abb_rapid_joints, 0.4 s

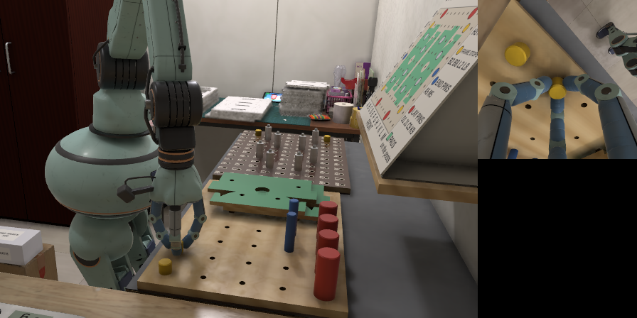R joints 55 37 106 6 35 -165, 276 -406 919, 0 0 -100, -26 97 0, 15, tips 0 -16 146, 14 8 146, -13 8 146. Torso joints 320. Base. Camera 500 -1054 1311, -17 93 -32, 98 19 3
MoveAbsJ [55.2,37.2,106.0,5.6,34.7,-164.9], vmax, fine, tool0;
g_MoveTo 15.4;
Set_thumb [0.0,-16.1,145.9];
Set_index [13.7,8.1,146.4];
Set_middle [-13.1,7.6,145.9];
Set_torso [320.2];
Set_base [0.0,0.0,0.0];

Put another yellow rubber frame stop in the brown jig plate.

MoveAbsJ [54.5,33.3,106.7,5.2,37.7,-163.6], vmax, fine, tool0;
g_MoveTo 0.7;
Set_thumb [0.0,5.3,134.0];
Set_index [-12.7,-7.7,127.9];
Set_middle [11.4,-6.3,128.4];
